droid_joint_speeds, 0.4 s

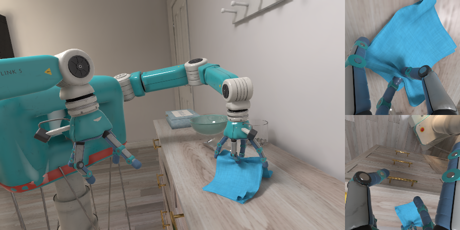R joints 89 51 -64 119 97 -88 -14, 384 -108 1019, 9 12 -99, -21 97 10, 64, tips 0 -39 123, 95 0 110, 0 39 123, -90 0 114. L joints 90 52 -89 79 -79 79 -47, 547 252 925, 0 1 -100, -2 -100 -1, 0, tips 0 7 120, 76 0 121, 0 -7 120, -75 0 121. Torso joints 417. Camera 788 -381 1215, -59 78 -20, 80 59 -9

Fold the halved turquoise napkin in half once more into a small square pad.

[0.00, 0.00, 0.00, 0.00, 0.00, 0.00, 0.00, 0.48, 0.000, 0.000, 0.000, 0.000, 0.000, 0.000, 0.000, 0.000, 0.000, 0.000, 0.000, 0.000, 0.12, 0.27, 0.08, -0.01, 0.11, 0.23, -0.24, 1.00, 0.000, 0.000, 0.000, 0.000, 0.000, 0.000, 0.000, 0.002, -0.002, 0.000, 0.000, 0.000, 0.000]
